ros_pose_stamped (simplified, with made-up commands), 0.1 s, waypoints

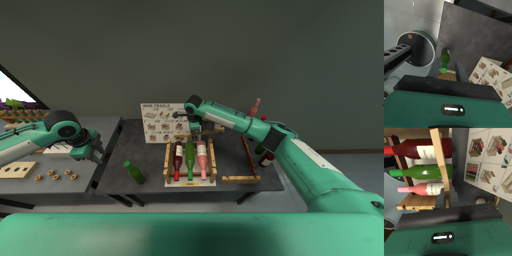R 594 -6 241, 0 0 -100, 99 17 0, 11. L 400 400 322, 0 0 -100, 99 10 0, 37. Base. Head 0 49. Camera 133 3 827, 65 0 -76, 0 -100 0
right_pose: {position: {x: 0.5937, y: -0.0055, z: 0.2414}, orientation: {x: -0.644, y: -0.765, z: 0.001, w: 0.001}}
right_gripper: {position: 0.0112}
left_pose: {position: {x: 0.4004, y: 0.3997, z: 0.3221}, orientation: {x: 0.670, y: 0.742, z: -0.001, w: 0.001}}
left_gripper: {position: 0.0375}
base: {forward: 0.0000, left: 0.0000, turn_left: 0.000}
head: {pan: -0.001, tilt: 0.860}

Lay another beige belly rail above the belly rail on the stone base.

right_pose: {position: {x: 0.5813, y: 0.0216, z: 0.2381}, orientation: {x: -0.676, y: -0.737, z: 0.000, w: -0.003}}
right_gripper: {position: 0.0000}
left_pose: {position: {x: 0.4001, y: 0.3989, z: 0.3228}, orientation: {x: 0.670, y: 0.742, z: -0.001, w: 0.001}}
base: {forward: -0.0003, left: -0.0003, turn_left: 0.000}
head: {pan: 0.008, tilt: 0.870}
